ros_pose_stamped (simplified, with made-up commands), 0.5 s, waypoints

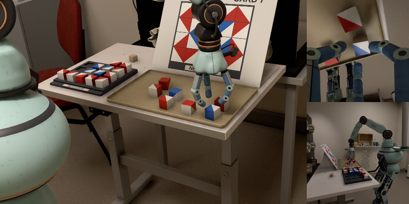R 394 -304 782, 0 1 -100, -78 -62 0, 44, tips 0 -31 147, 26 15 146, -26 15 147. Base. Camera -538 -780 1312, 72 52 -45, 55 -83 -9
pose: {position: {x: 0.3941, y: -0.3037, z: 0.7825}, orientation: {x: -0.900, y: 0.435, z: 0.002, w: 0.003}}
gripper: {position: 0.0444}
thumb: {thumb_x: 0.0000, thumb_y: -0.0307, thumb_z: 0.1468}
index: {index_x: 0.0258, index_y: 0.0148, index_z: 0.1465}
middle: {middle_x: -0.0260, middle_y: 0.0152, middle_z: 0.1465}
base: {forward: 0.0000, left: 0.0000, turn_left: 0.000}

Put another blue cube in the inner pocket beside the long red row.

pose: {position: {x: 0.3926, y: -0.3088, z: 0.7764}, orientation: {x: -0.892, y: 0.452, z: -0.002, w: 0.001}}
gripper: {position: 0.0445}
thumb: {thumb_x: 0.0000, thumb_y: -0.0299, thumb_z: 0.1468}
index: {index_x: 0.0259, index_y: 0.0150, index_z: 0.1463}
middle: {middle_x: -0.0254, middle_y: 0.0145, middle_z: 0.1464}
base: {forward: -0.0002, left: 0.0001, turn_left: 0.000}
